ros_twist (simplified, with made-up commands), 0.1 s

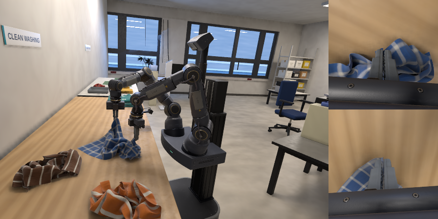R 505 -135 905, 0 0 -100, -98 18 0, 3. L 426 85 868, 0 0 -100, -13 99 0, 2. Base. Camera 692 1012 1318, -40 -87 -28, -91 40 7

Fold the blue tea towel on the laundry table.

right_twist: {linear: {x: -0.022, y: -0.012, z: 0.055}, angular: {x: -0.01, y: -0.06, z: 0.08}}
right_gripper: {position: 0.001}
left_twist: {linear: {x: -0.003, y: 0.016, z: 0.090}, angular: {x: 0.01, y: -0.10, z: -0.61}}
left_gripper: {position: 0.000}
cmd_vel: {linear: {x: 0.000, y: 0.000}, angular: {z: 0.00}}
